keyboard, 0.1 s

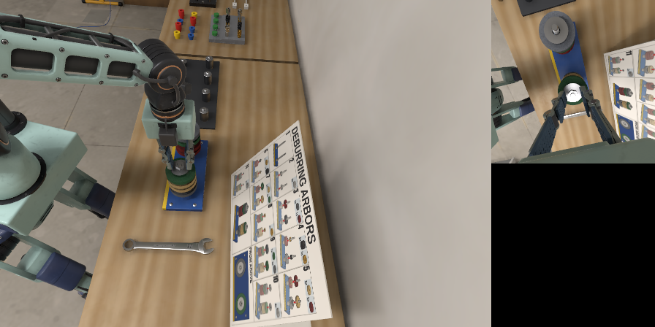R -114 587 392, 1 100 0, 100 -1 3, 33. Base. Camera 758, 7 83 56, 100 -9 0

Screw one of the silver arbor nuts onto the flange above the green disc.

> a1 f1 q12
